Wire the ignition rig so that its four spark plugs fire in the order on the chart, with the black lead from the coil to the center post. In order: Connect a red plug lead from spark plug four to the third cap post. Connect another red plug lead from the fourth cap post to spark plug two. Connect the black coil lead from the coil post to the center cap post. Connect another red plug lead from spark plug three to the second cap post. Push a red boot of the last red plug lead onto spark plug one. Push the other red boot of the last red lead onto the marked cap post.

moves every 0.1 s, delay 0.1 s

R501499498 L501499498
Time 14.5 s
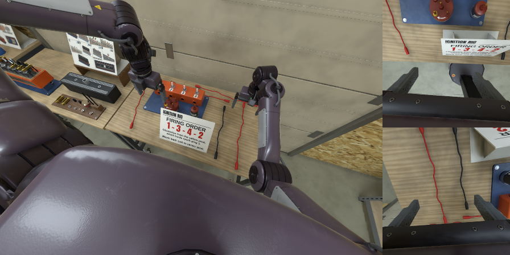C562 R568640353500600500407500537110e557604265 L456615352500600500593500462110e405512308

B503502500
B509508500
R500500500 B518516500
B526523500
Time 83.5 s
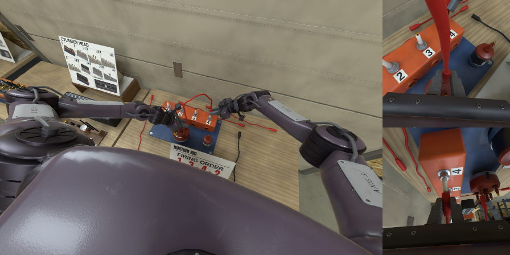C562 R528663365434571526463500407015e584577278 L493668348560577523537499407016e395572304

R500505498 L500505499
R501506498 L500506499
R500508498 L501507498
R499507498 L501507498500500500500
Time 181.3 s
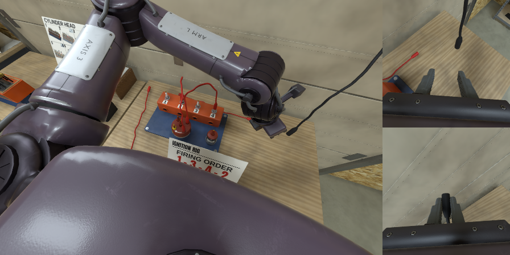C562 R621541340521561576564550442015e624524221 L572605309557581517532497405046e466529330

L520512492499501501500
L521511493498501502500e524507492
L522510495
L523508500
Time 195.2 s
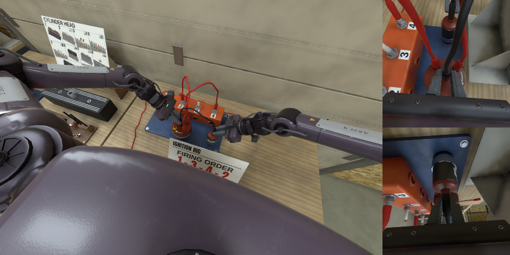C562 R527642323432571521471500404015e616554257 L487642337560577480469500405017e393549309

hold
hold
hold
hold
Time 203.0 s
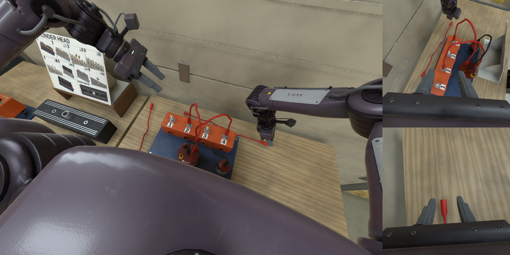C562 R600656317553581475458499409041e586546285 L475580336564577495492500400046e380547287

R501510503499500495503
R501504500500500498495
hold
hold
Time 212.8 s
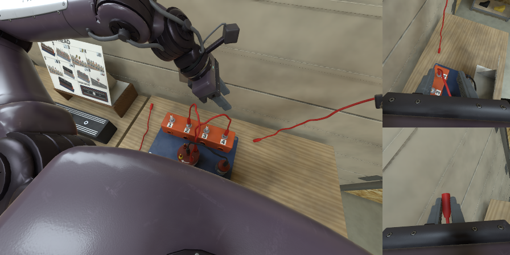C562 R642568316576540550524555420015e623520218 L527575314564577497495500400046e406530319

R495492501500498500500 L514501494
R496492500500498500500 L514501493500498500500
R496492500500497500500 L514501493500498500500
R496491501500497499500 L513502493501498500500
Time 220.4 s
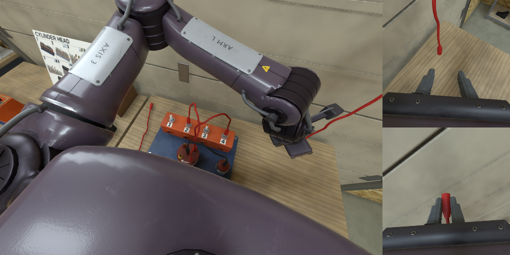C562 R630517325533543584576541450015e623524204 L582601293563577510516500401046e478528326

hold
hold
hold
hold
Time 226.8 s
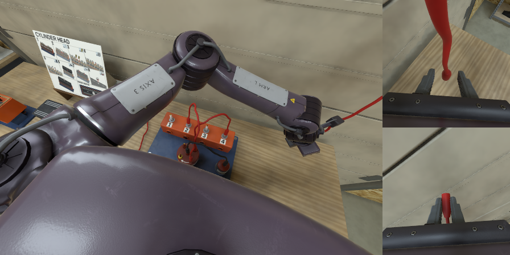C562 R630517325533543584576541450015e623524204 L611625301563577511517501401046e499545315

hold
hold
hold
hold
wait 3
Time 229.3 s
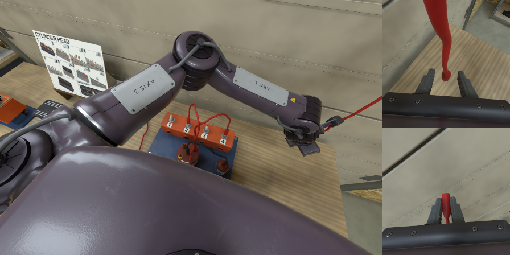C562 R630518325533543584576541450015e623524204 L611625301563577511517501401046e499545315

L498499499500500500460
hold
hold
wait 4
R496503499498500501500 L495495499
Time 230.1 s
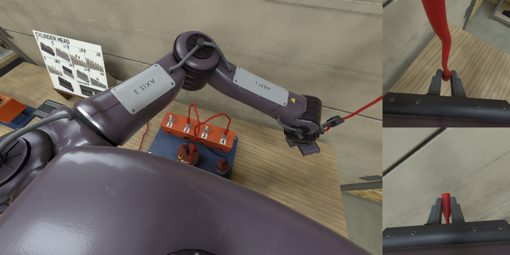C562 R630518325533543584576541450015e623524204 L611625301562577511517501401017e499545315

R494507498495500502500 L490490500
R491514496492501504500 L484484501500501500500
R488520495490501506500 L479479501500502500500e483485512
R487523495489502506500 L476475501
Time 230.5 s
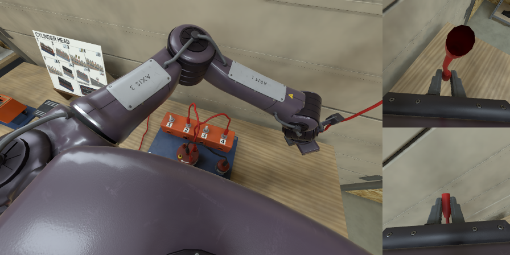C562 R628522324531550581575540447015e622522206 L607621302563577511516501401017e496542318

R486524495488502507500 L475474501500501500500
R486526494487501508500 L475474501500502500500e478483511
R487525494488501507500 L475474501500502500500
R487525494488501507500e495487509 L475474500
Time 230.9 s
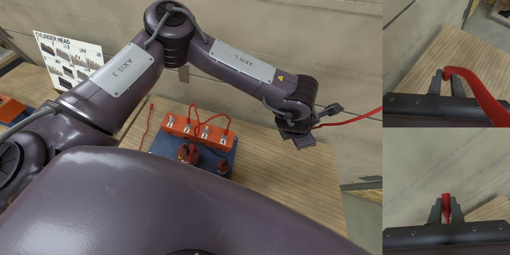C562 R623533322527567569569537438015e622518210 L597610302563577509514501401017e486535323

R487524493487502507500 L475474500499502500500
R486523493488502507500e493485510 L475474501
R486524494488501507500 L474475502500502500500
R486523494488501507500e493488513 L473476501500502500500e474486505
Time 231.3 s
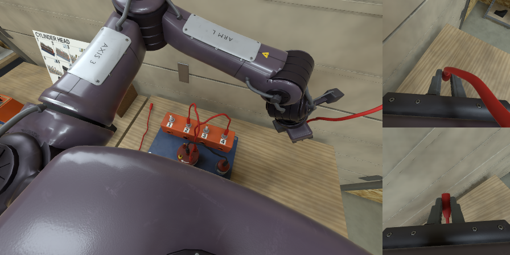C562 R618544319520581555564532430015e619512214 L586599303564577507511500401017e475528327

R485522494488501507500e492486514 L472478502500503500500
R481518495488501508500 L471481503500504500500
R477516497488500508500e490486519 L469485503500505500500
R474514499489499508500e487483519 L467486504500505500500
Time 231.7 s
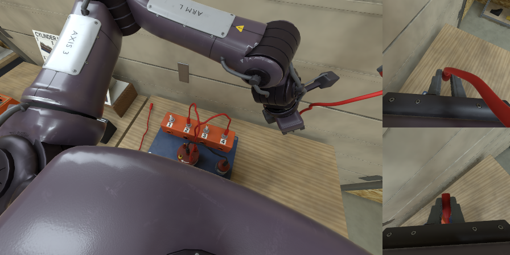C562 R612554317511592538559525423015e616507220 L574589304564577505507500400017e462523329

R472512499489499508500e486483520 L467485504499505500500
R471510499489499508500e485485522 L467486504499505500500
R471510499489499509500e484487523 L467487504500505500500
R472510499489499509500e484489524 L467487504500506500500
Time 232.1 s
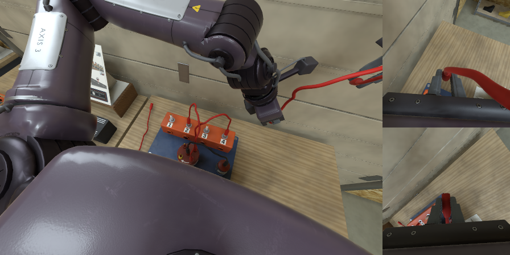C562 R601560317499598522558518420015e610499228 L560583306564576499499500400017e445522330

R472510499489499509500 L467488505500506500500
R471510498489499508500e486494525 L467489505500505501500
R471510498489499508500e483493525 L468488505500505501500
R471509498489499509500 L468487504500506500500
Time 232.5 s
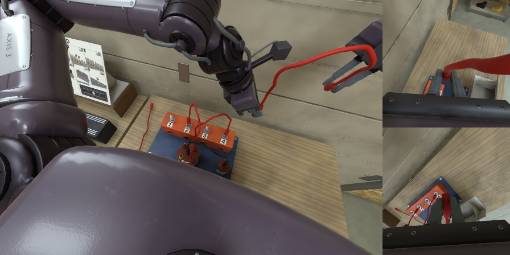C562 R589565317485599504557512418015e604496237 L546578308564577494490500400017e428523327

R471509499489499509500e484498526 L467489504500506500500
R472509499489499509500 L467493504500505500500
R472509499489499508500 L467497505500505500500
R471509501490500509500 L466501504500505501500e470510483
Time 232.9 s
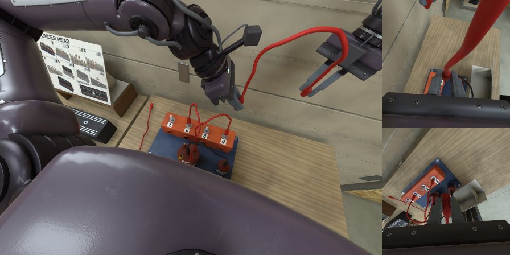C562 R576569316472595487557505418015e598495247 L532574310564576489482500402017e412526321

R470508503491500509500 L466504504500505501500
R469507503493500509500 L466506505500506500500
R467507504494500509500 L466507505499506500500
R466506505494500509500 L467506504500505500500
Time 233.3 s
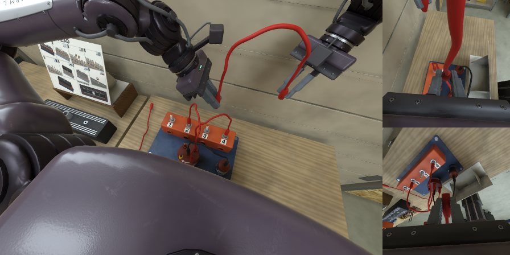C562 R563573318460588473557501418015e594499258 L516575313562576484474501403017e398532312

R466506506494500509500 L467505505500505501500
R466506507495501509500 L466505505500505501500
R466507507495501509500 L467506505500505501500
R466507506494500509500 L469508504500505501500
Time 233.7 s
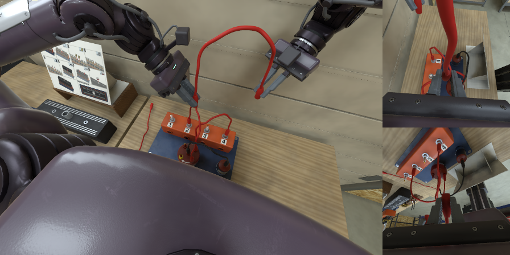C562 R548576321449579466556500417015e592506267 L501578315561576478466500406017e389538303

R467507506494500509500 L472510503500505500500
R470509505495501508500 L478515500500504500500
R473513504496501507500 L486521497500503501500
R479519503 L494526494500502501500
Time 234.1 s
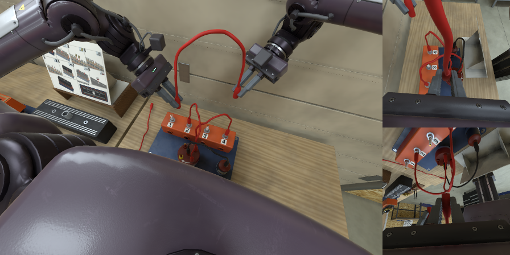C562 R533579325439568459556500417015e589515275 L489583317559576474460500409017e384543295

R484524502499500502500 L499530491500502501500
R487528502 L501533490
R488531502500501501500 L502533490501501500500
R489532501 L502533490
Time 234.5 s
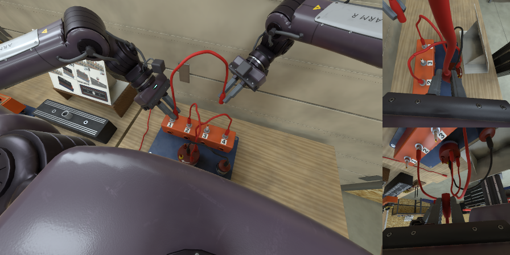C562 R525590327437564457556500417015e587525280 L487596314558577472457499410017e382545293

R490532501 L502533491500501500500
R491531501 L502533491500501500500
R493532500 L503533491501501500500
R496533499 L505532491501501500500
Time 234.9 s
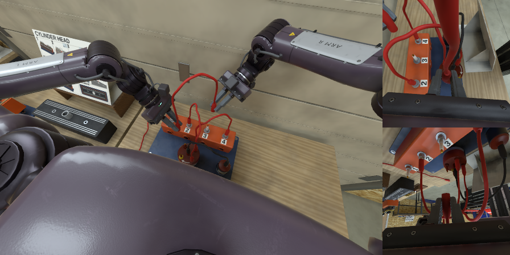C562 R520604328436564457556500417015e585535284 L488612311557577471455500411017e383547294

R498534498 L506531493e507499514
R500533497 L508530494500500500500
R501530496 L509528494
R502522497 L506521494
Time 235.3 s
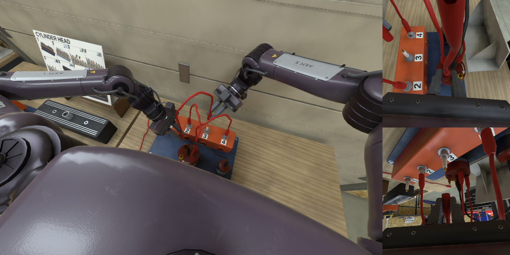C562 R518620328436564457556500417015e583544286 L491627308557576470454500411017e386548299

R501513497 L504512496
L502505497
R500501497
R501499498
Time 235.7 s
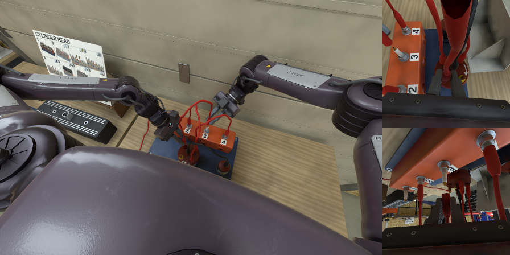C562 R519628327436564458555500417015e582548286 L492634306557577470454500411017e388549302

hold
hold
hold
R501499498 L501499499
R502500497 L503499499
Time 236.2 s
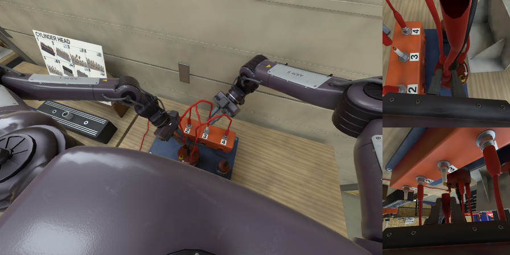C562 R519628328436564458555500417015e582548286 L492634306557577470454500411017e388549302

hold
hold
R501499498
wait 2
R499503498 L500503499
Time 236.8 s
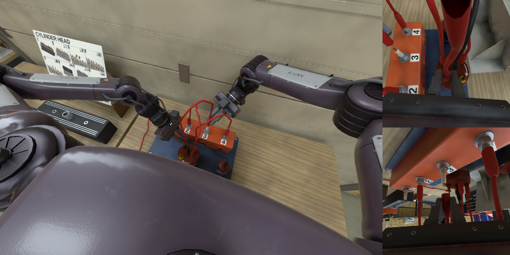C562 R519628327436564458555500417015e582548286 L493634307557577470454500411017e388549303

R499507499 L500506500
R499507499 L500507500
R499506498 L500506499
R500506498 L501505498e504498506
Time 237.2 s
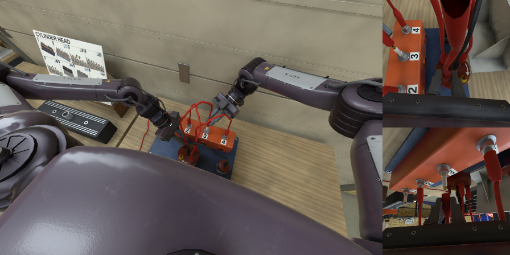C562 R519630328436564457555500417015e581549287 L493636307557576470454500411017e389550304

R501505498 L501505498
R501504498 L500505499
R500505498 L500505498
R500505498 L500505499
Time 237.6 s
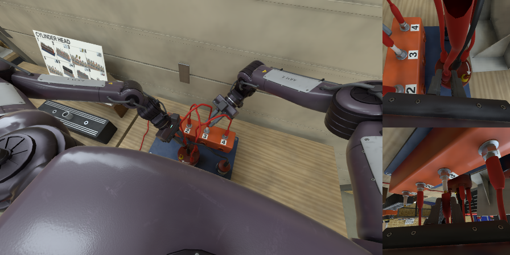C562 R519633328436564458555500417015e580551287 L493639307557577470454500411017e390550305

R500506497 L500506499
R500506497 L500507499
R501506498 L501506499
R501506498 L500507498
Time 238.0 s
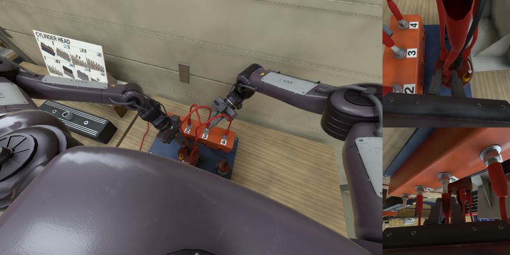C562 R519636328436564458555500417015e580552287 L493642307557576470454500411017e391551306

R501507498 L500507498
R501508498 L500507498
R501507498 L500507498
R501506498 L500508498
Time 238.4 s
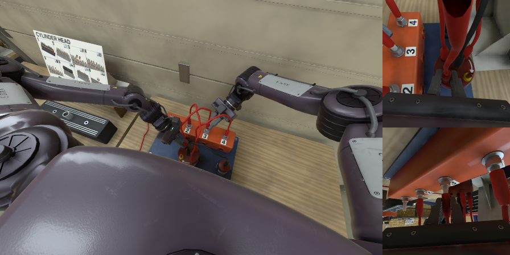C562 R519638328435563457555501417015e578554288 L493644307558576471454501411017e392551307

R501508498 L499508498
R501509498 L500509498
R501509498 L500508498
R501507498 L499507498
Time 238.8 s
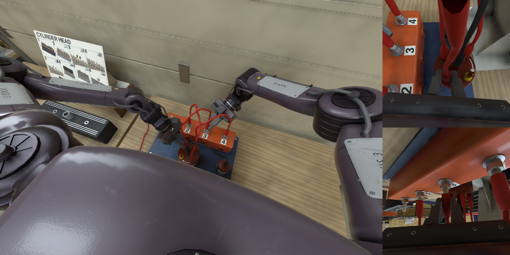C562 R519640328435563457555501417015e577555288 L493646308558576471454501411017e392552308

R501507498 L499508498
L499509498
hold
hold
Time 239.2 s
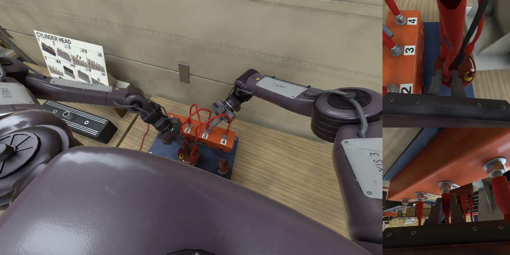C562 R519641329435563457555501417015e577556289 L493646308558576470454501411017e393552308

R501503498 L500506498
R501501498 L500504498
R501498498 L500501498
R501496498 L500499498
R501495498 L499497498
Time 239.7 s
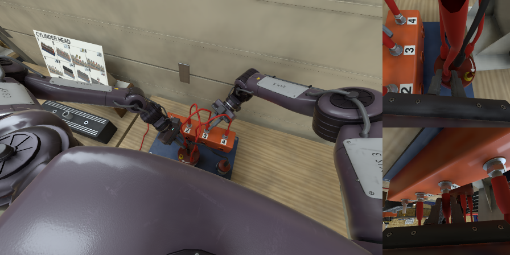C562 R519640328435563457555501417015e577555288 L493645307558576470454500411017e392552307

R501494498 L499496498
hold
hold
R501496498 L500498498
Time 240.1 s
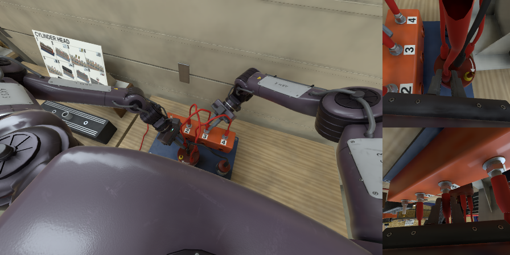C562 R518640327436564458555500417015e578554287 L493645306557577470454500411017e392552306

R501498498500500501518 L500499498500500500514
R501499498 L500499498500500500511
hold
hold
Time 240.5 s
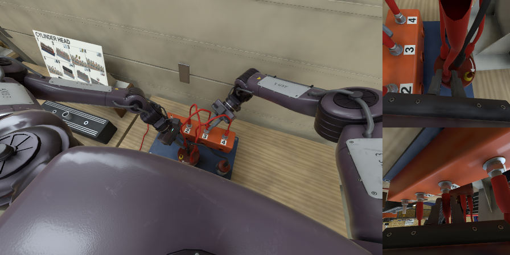C562 R519640327436564458555501417015e578555287 L493646307557577471454500411017e392552307

hold
hold
hold
hold
R501494498 L498497500
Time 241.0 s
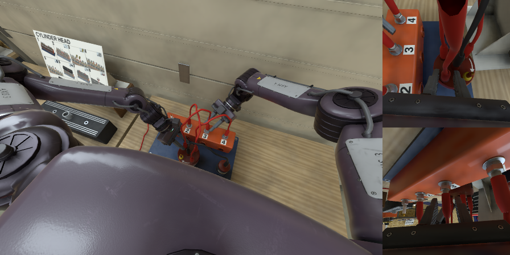C562 R519640328436564458555501417033e578555287 L493646307557577470454500411028e392552307

R502487499 L495492501
R503478500 L490486503
R504471499 L486482506
R505465500 L484481508501501501500
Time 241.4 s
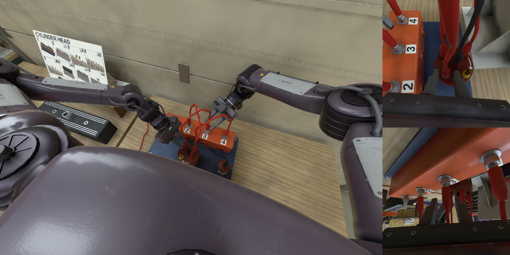C562 R519635328436564458555501417033e579552287 L490642308557577470454500411028e389551304

R504464500 L484481509502502502504
R504464500 L483485510503504504500
R504464498 L482488512504505506500
R505464498500500500500 L481491514504506507500
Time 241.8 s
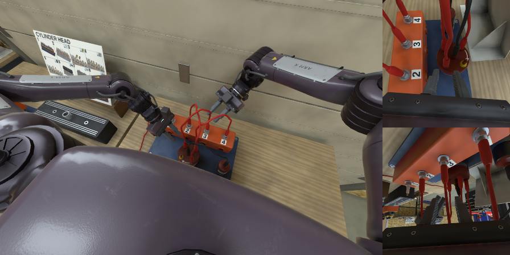C562 R521619329436564458555501417033e583543286 L483635312554579471451501413032e385549298

R505465498 L481492514505507508500
R507465496 L481493514506508508500
R508464496500500499500 L481494514507508508500
R510465495500501499500 L481494515507507508504
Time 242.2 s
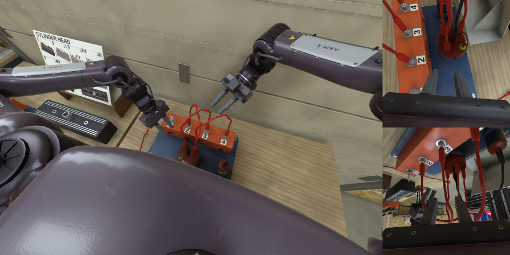C562 R524604329436564458555501417033e587533283 L474631319542587472442502418032e386547298

R511466495501501499500 L480493515506507509500
R511466495501501499500 L480493515506507509500
R512467495 L481493515507508508500
R515471494501502499500 L482494515507508508500
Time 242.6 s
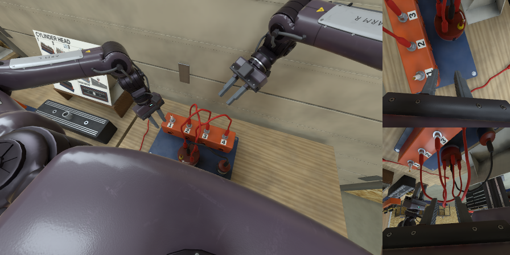C562 R528588328437566460554501416033e589523279 L465628327527594478434502425034e387546300

R518476492502502497505 L483496515507508508500e505494507
R524485490502503495500e508480482 L486499514508508507500
R529494489503504494504 L487501515509508506500
R533499487504504493500 L489504514508508505500
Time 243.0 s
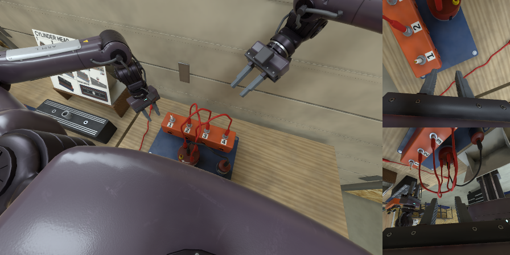C562 R536577325438570464551500414033e593514271 L457626334514598486425502434036e388544302

R534502487503504492506 L491505514509508504505
R535502487503504492500 L491505515509508504500
R535503487504504492505 L491505515509508504500
R535503487504504492500 L492505514509508503500
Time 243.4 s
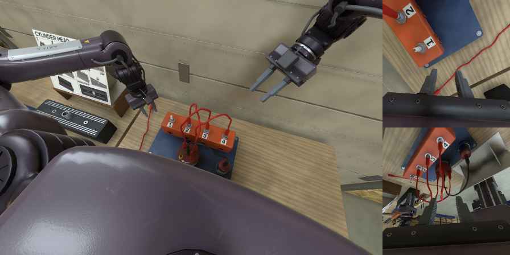C562 R551578321445578472545500411039e601510262 L452628341507600497417504445036e388544302

R535503487504504492500 L492505514509508503500
R536503488504504491500e508492481 L492505515510508504500
R536504487503504491504 L492505515510508504500
R534506487503504492500 L492505515509508504500
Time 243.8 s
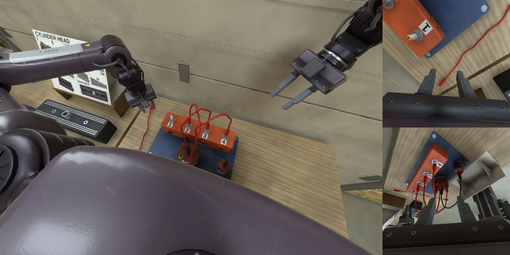C562 R567579316454586481539500408042e607507252 L448631348502599511410506457041e387545302

R534508486503504492500 L492504515509508504500
R534509485503504492500 L492504515509509504500
R534508485502504492504e505498484 L492504515509509503500
R534508486502503492500 L492504514510508503500
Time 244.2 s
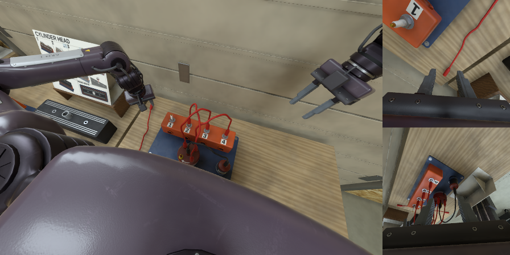C562 R582583311463592488533500405046e612507243 L445634356498597524405506470041e386546300

R534508487503503492500 L492504514510508504500
R535509486502504491500 L492504515509508504500
R535509486502504491504 L493504515509508503504
R533508487502503492500 L493504514509508503500
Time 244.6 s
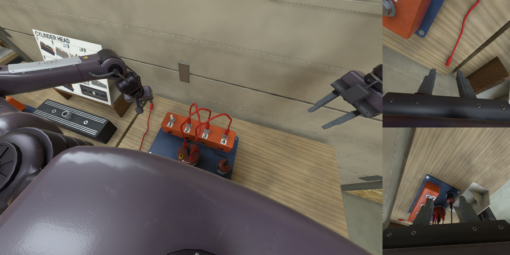C562 R597587305475596493527500404050e615507235 L441635363497593538402504483041e384547297

R530506487502503493500e504501488 L493503512508507503500
R522504490502503495500 L495502509506505503500
R514503493501502496500 L496501505504504502497
R507502496 L498500502
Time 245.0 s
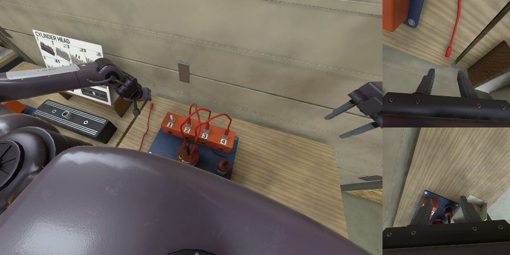C562 R610590301484599497523501403054e617509228 L438638369497588548400500493045e383548294

hold
L500499500501500500507
L500499499
hold
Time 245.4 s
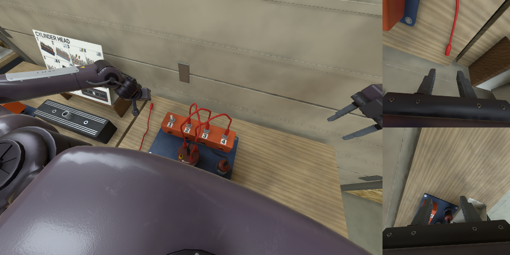C562 R612590300486599497522500402054e618509228 L438638370497587550400499495042e382548293

hold
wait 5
L501499499
L502499500 B498501500
L502500501 B497502499
